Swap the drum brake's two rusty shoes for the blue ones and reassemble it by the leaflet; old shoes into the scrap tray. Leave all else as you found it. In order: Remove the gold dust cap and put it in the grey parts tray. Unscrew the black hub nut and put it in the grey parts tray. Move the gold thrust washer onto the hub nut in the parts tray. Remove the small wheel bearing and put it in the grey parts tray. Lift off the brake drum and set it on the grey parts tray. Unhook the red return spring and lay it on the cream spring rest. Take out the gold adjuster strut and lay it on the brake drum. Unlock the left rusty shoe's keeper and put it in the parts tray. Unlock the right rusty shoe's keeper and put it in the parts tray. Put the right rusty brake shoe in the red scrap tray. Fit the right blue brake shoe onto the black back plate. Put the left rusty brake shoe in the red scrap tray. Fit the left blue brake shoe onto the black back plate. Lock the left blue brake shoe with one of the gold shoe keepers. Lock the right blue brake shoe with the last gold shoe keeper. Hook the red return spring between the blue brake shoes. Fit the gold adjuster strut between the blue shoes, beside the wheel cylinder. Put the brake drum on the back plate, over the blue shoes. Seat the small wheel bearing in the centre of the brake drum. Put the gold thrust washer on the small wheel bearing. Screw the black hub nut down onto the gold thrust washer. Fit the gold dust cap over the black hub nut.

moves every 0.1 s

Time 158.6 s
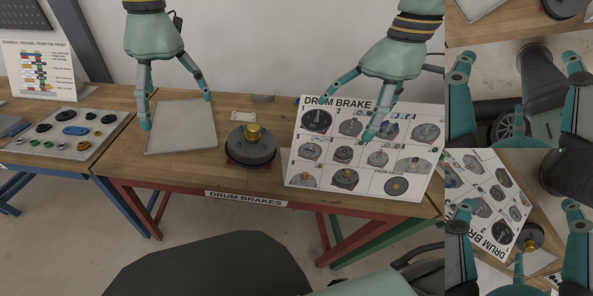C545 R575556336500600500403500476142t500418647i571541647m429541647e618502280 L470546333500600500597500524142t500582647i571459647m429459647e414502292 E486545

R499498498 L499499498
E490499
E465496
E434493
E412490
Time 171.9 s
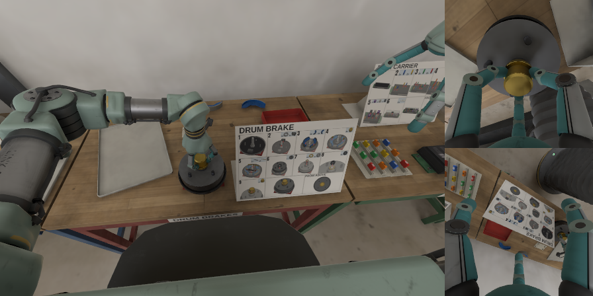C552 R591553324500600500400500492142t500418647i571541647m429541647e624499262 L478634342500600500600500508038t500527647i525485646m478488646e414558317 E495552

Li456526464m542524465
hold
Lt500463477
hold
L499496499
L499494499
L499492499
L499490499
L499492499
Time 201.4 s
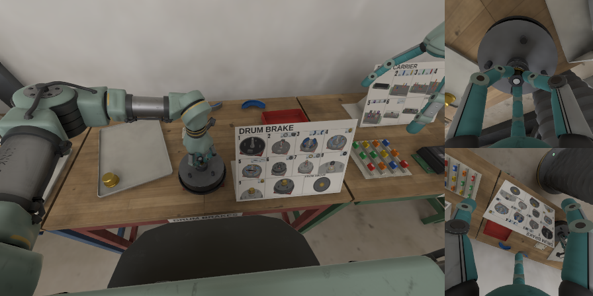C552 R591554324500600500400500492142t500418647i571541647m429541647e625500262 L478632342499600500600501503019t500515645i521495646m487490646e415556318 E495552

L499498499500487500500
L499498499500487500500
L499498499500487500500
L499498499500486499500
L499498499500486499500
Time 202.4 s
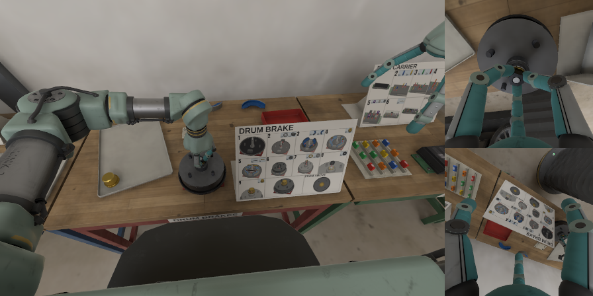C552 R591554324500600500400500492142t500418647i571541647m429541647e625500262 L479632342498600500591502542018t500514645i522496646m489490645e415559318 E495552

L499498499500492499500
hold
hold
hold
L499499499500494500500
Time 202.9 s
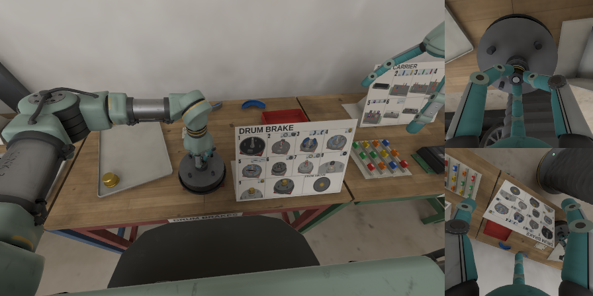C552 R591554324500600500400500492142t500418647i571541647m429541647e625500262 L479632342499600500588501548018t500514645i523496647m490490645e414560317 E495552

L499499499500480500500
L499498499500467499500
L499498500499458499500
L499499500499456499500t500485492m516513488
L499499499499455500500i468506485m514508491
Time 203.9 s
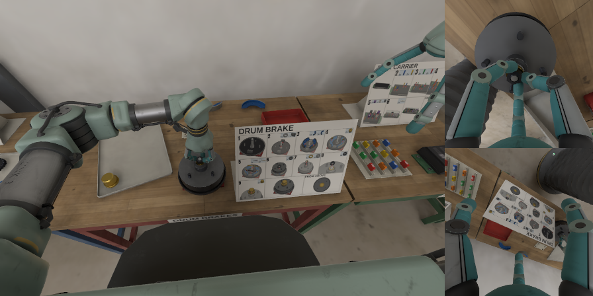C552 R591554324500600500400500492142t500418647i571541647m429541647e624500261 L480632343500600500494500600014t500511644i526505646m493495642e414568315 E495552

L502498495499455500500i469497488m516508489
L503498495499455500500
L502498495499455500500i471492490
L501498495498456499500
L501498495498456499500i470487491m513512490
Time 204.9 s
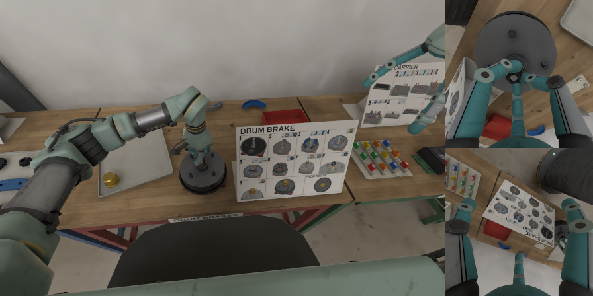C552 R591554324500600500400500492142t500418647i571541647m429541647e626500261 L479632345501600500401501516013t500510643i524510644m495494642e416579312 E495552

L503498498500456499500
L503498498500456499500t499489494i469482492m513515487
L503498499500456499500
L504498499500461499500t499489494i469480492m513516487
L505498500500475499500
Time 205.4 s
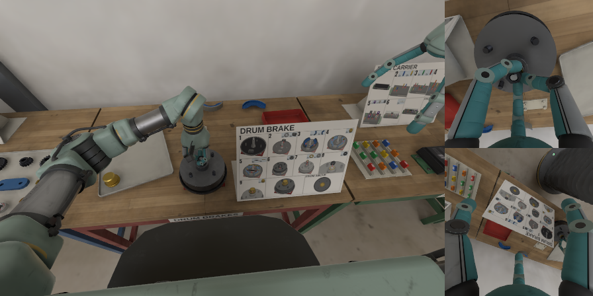C552 R591554325500600500400500492142t500418647i571541647m429541647e626500262 L477633345501600500412501452013t500510643i524511643m495495641e417584311 E495552

Lt499490494i468479492m514516486
L507498502501497499500t500489494i470493489m512507492
L507498502
hold
L501499500500500500500
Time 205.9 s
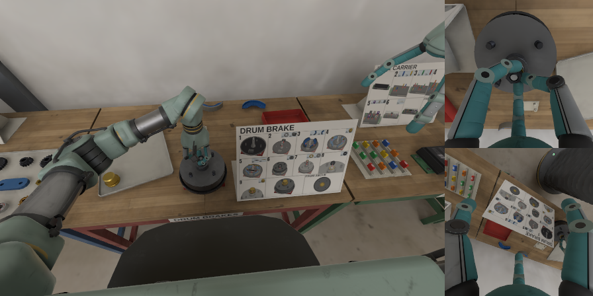C552 R591554325500600500400500492142t500418647i571541647m429541647e626500263 L477633345501600499418501443013t500510643i524511643m495496641e417585311 E495552

hold
L502498500
Le501495502
L501499499500500500500e501500500
hold
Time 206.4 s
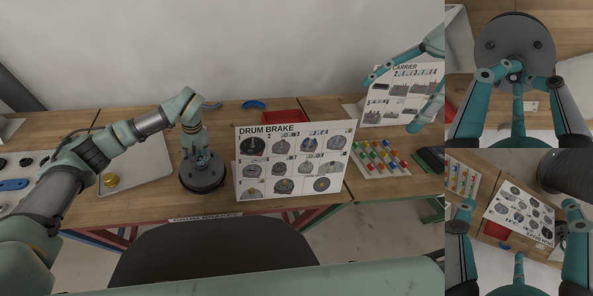C552 R591554325500600500400500492142t500418647i571541647m429541647e625500263 L476633345500600499418500443012t500509643i524510644m495495642e415585311 E495552

hold
L502499500t500491495m511510491
hold
hold
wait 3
L502499500501501499500
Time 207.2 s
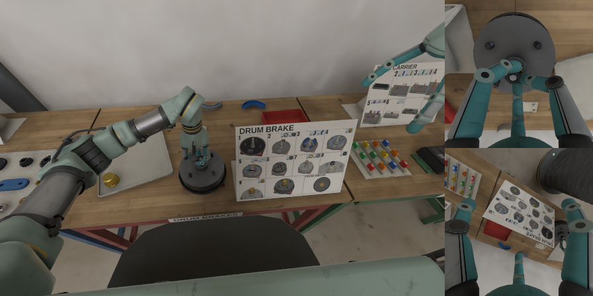C552 R591554325500600500400500492142t500418647i571541647m429541647e625500263 L476633345500600498418499443012t500509643i524510644m495494641e416585311 E495552

hold
L501498499
hold
L500498499
hold
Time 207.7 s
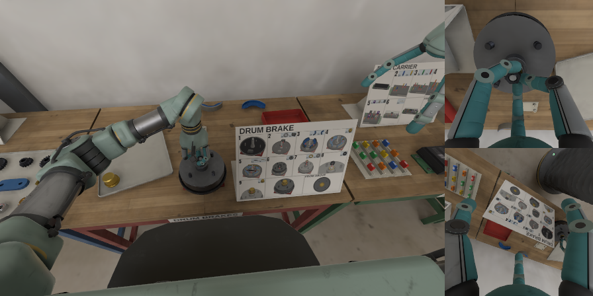C552 R591554325500600500400500492142t500418647i571541647m429541647e625500262 L475633345501600499418500443012t500508643i524509644m495494642e415585310 E495552

hold
Lt500489494i469495488m513511491
hold
hold
hold
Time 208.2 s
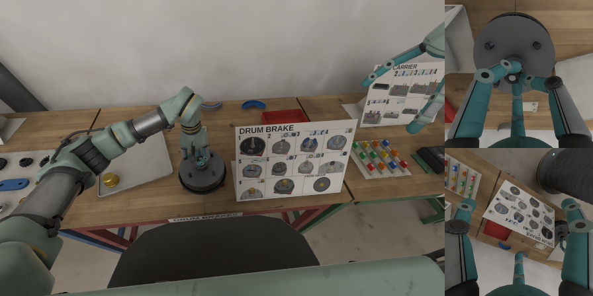C552 R591554325500600500400500492142t500418647i571541647m429541647e625500262 L475633345501600499418500443011t500507643i523509644m495493642e415585310 E495552

L499499499500500500500i470497488m513511491
Lt500495497i485500495m506506496
Lt500501500i501499500m500501500
Lt500503500i503498501m498500500
Lt500504500i504496501m497499500
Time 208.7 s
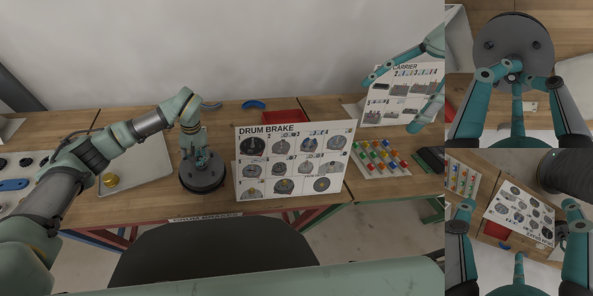C552 R591554325500600500400500492142t500418647i571541647m429541647e625500262 L475633345501600499418500443015t500509643i525511643m494492642e414585310 E495552

Lt500504500i503495501m497498500
Lt500510502i503488502m492497502
Lt500511503i500482503m490497503
Lt500509503i499483502m490498503
Lt500505502i495481502
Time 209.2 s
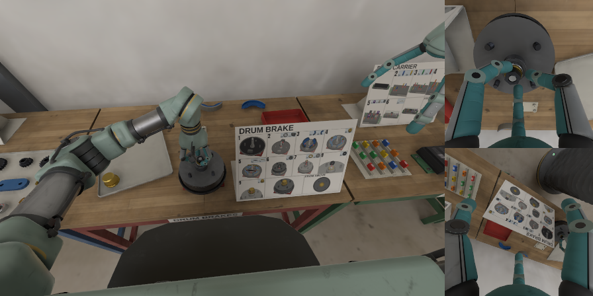C552 R591554325500600500400500492142t500418647i571541647m429541647e625500262 L475633344501600498418500443032t500522646i530495646m483489645e414585310 E495552

Lt500503501i494484501m496499502
Li492488500m497499501
Li491491499
Lt500501500i491496498
Li492498498
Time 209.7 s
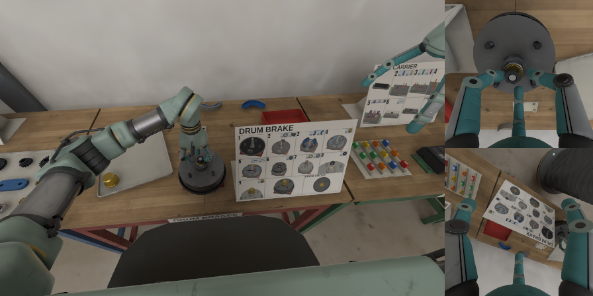C552 R591554325500600500400500492142t500418647i571541647m429541647e625500262 L475633345501600499418500443036t500524646i520477646m479488646e414585310 E495552

Li499506500
Li498503500
Li499504500
Li499505500
Li500506500
Li500507500
Li500508499
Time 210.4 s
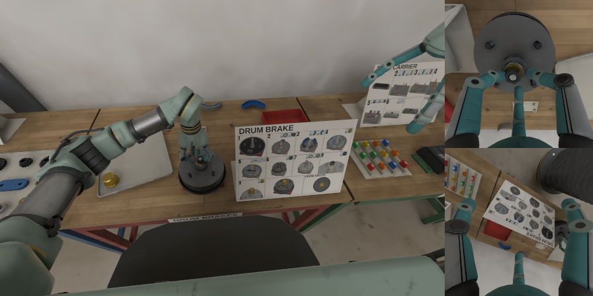C552 R591554324500600500400500492142t500418647i571541647m429541647e625500262 L475633345501600499418500443035t500524646i519479647m479488646e414585310 E495552

L499499498i501509499
Li501510499
Li501511499
L498498498i501512499e500496502
Li502513499
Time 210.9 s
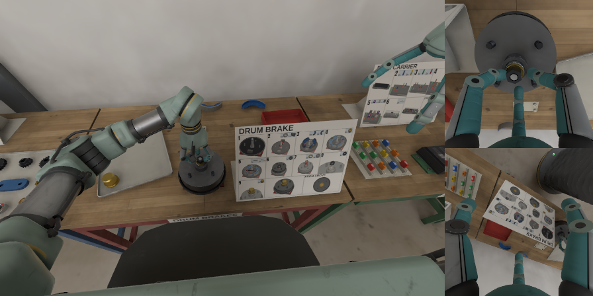C552 R591554324500600500400500492142t500418647i571541647m429541647e624500262 L475632345501600499418500443035t500524646i521483647m479488646e414585310 E495552

Li502514498
Li501514498
Li498512497
Li496510497
L498499499500508500500i495508497
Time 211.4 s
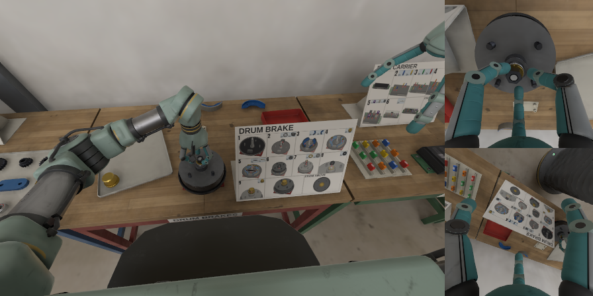C552 R591554324500600500400500492142t500418647i571541647m429541647e624500262 L475632344501600499418500443036t500524646i529493647m479488646e414584310 E495552

L500499498500521500500i493506497
L501499498501532500500i492504497
L501499497501537500500i492502497
L501498497501538500500i492500498
L500498497500538500500i493500498
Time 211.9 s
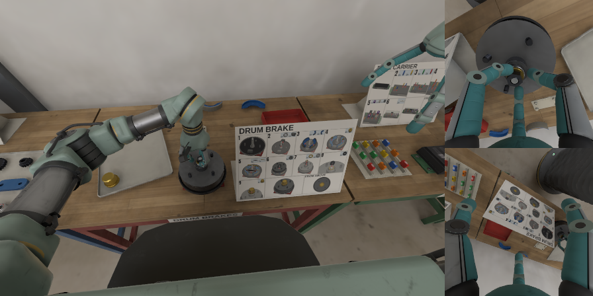C552 R591554324500600500400500492142t500418647i571541647m429541647e625500262 L476632344500600499402500482033t500524646i524495645m479488646e414580312 E495552

L500498498500538500500i494499499
L500499498500539500500i495499499
L500499499500539500500i496498500
L500499499500538500500i496497500
L500498499500537500500i497497500
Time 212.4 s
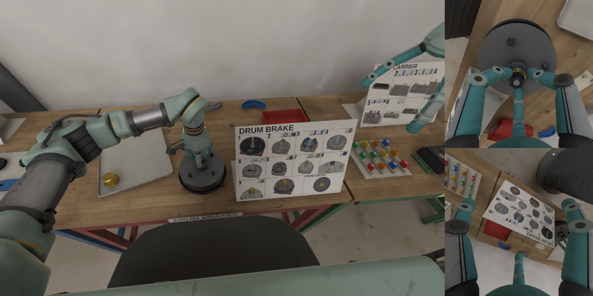C552 R591554324500600500400500492142t500418647i571541647m429541647e625500262 L477632343499600499408500540031t500524646i520490646m479488646e413575314 E495552

L501498499500537499500i498497500
L501498499500538499500i499498500
L500499498500538500500i501498500
L500499498501538500500
L500499498501538500500i502501501
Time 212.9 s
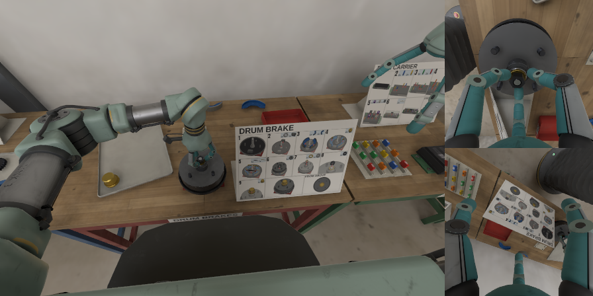C552 R591554324500600500400500492142t500418647i571541647m429541647e625500262 L477632343499600499445500583032t500524646i519487646m479488646e413569315 E495552

L500499499500538500500i502501501
L500498499500538500500
L499499499500538500500
L499498499500537499500
L499499499500537499500
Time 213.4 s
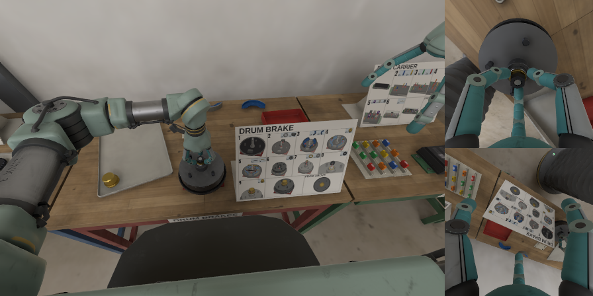C552 R591554324500600500400500492142t500418647i571541647m429541647e625500262 L478632343499600500500500600033t500524646i521488647m479488646e413564316 E495552

L499498499500538500500
L499499499500538500500
L499499499500538500500
L499499499501538500500
L499498498501538500500
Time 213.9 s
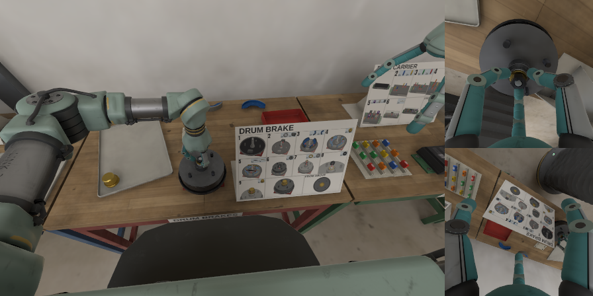C552 R591554324500600500400500492142t500418647i571541647m429541647e625500262 L478632343499600501555500584033t500524646i521488647m479488646e414559317 E495552

L499498498500538500500
L499498498500537499500
L499499499500537500500
L499499499500538499500
L499499499500538500500
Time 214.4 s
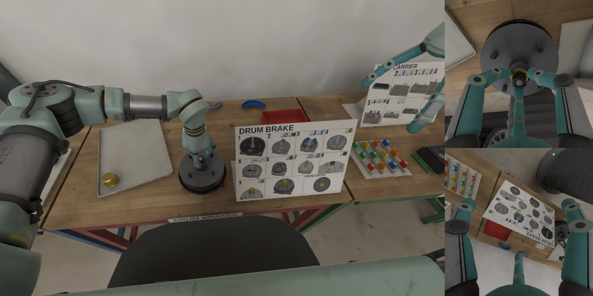C552 R591554324500600500400500492142t500418647i571541647m429541647e625500262 L478632343500600501592500540033t500524646i521488647m479488646e414555317 E495552

L499499499500538500500
L499498499501538500500
L499498498500538500500
L499499498500538500500
L499499499500537500500
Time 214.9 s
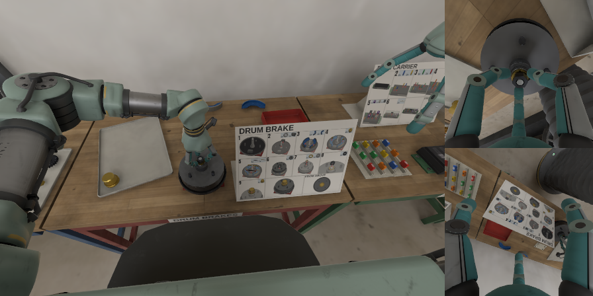C552 R591554324500600500400500492142t500418647i571541647m429541647e625500262 L478632343501600501598500483033t500524646i521488647m479488646e415551318 E495552

L499499499500537500500
L499498499500538499500
L499498499500538499500
L499499499500538500500
L499499499501538500500
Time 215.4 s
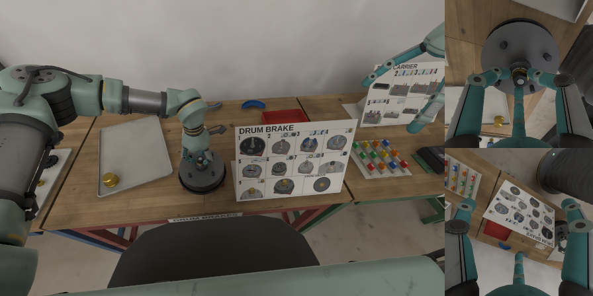C552 R591554324500600500400500492142t500418647i571541647m429541647e625500262 L478632343501600500573499432033t500524646i521488647m479488646e416548318 E495552

L499499499501538500500
L499498499500538500500
L499499499500538500500
L499499498500537500500
L499499498500529500500
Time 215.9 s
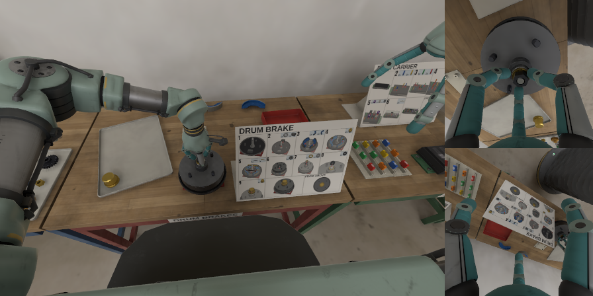C552 R591554324500600500400500492142t500418647i571541647m429541647e625500262 L478632343502600500523500403033t500524646i521488647m479488646e417545318 E495552

L499498498500517500500
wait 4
L499499499
hold
hold
Lt500495500i496503500m504502500
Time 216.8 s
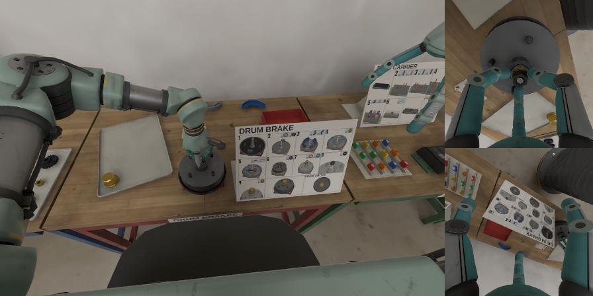C552 R591554324500600500400500492142t500418647i571541647m429541647e625500262 L478632343501600500509500400033t500524646i521488647m479488646e417544318 E495552

hold
Lt500501500i495503500m504502500
Lt500502500i495503500m504502500
Li495503500m504502500
Li500500499m504503500
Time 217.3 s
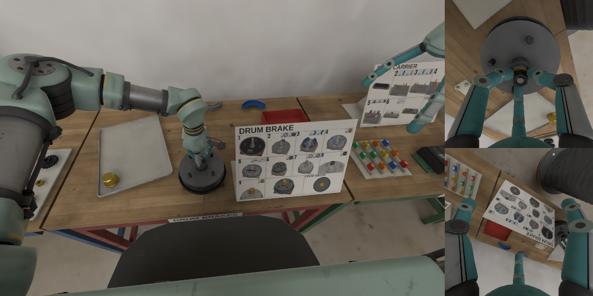C552 R591554324500600500400500492142t500418647i571541647m429541647e625500262 L478632343501600500509500400025t500525647i516491648m484491647e417544318 E495552

Lt500497499i496502498m502501499
Lt500493498i492504496m506504497
Lt500492497i491505496m507504496
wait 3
Lm507505496
hold
Li492506496
Li491506496
Lt500493497m508505496
Li491506495
hold
hold
Li491506495m508506495
Lt500492497m509506495
hold
Li490507495
hold
Li490507494
hold
L499498498500497500500
L499498498500484500500
